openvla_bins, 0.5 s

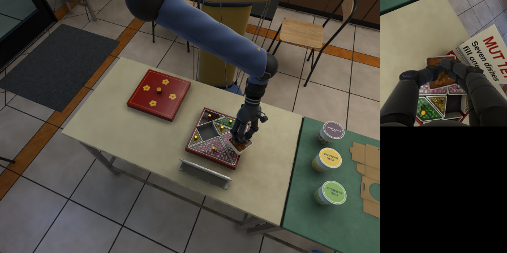R 238 57 971, -6 85 53, -87 22 -45, 0, tips 0 -9 174, 15 1 174, -15 19 178. Base. Camera 1817, 0 -48 -88

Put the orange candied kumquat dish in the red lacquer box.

57 84 154 129 143 156 0 128 128 128 128 128 128 128 128 128 128 128 128
